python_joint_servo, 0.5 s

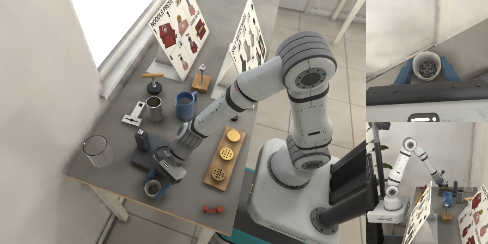R joints -21 20 129 103 34 41, 496 295 31, 31 70 -64, 92 -40 0, 53. Torso joints 317. Base. Camera 312 505 794, 21 -54 -82, -93 -37 1
arm.servo_j([-0.360, 0.341, 2.258, 1.797, 0.597, 0.715])
arm.gripper.move(0.053)
torso.move(0.317)
base.move(0.000, 0.000, 0.000)

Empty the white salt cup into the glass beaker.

arm.servo_j([-0.357, 0.237, 2.187, 1.507, 0.589, 1.041])
arm.gripper.move(0.047)
